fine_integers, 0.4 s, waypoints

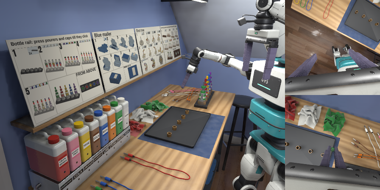R 412 -491 1076, 31 -15 -94, -44 -90 0, 15. L 331 173 1337, 0 0 -100, 0 -100 0, 128. Base. Camera 886 967 1548, -11 -93 -34, -99 12 0
41192,-49092,107633,29401,-6815,5312,1462,33059,17263,133742,31393,19,-19,12800,0,0,0

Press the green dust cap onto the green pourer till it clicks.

32827,-53427,110782,29604,-6217,5275,722,33047,17192,133760,31403,17,1,12800,-27,-6,-3
